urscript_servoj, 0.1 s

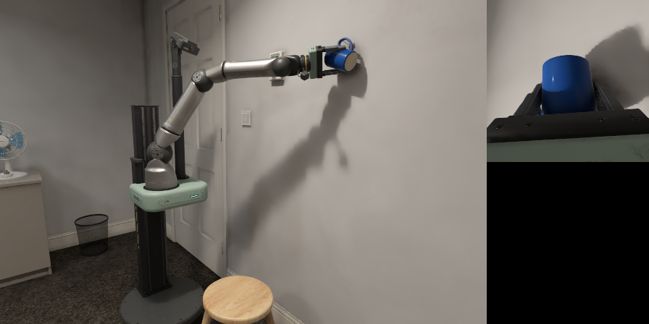R joints -56 27 -30 65 -56 -15 12, 647 484 1397, 74 67 10, -29 45 -84, 77. Torso joints 461. Base. Camera 1318 -518 1202, -77 61 -17, 62 79 0
servoj([-0.9724, 0.4755, -0.5301, 1.1428, -0.9706, -0.2580, 0.2047])
rq_move(76)
set_torso([0.461])
set_base([0.000, 0.000, 0.0000])

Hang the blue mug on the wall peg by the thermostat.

servoj([-0.9704, 0.4874, -0.5255, 1.1249, -0.9703, -0.2507, 0.2086])
rq_move(99)
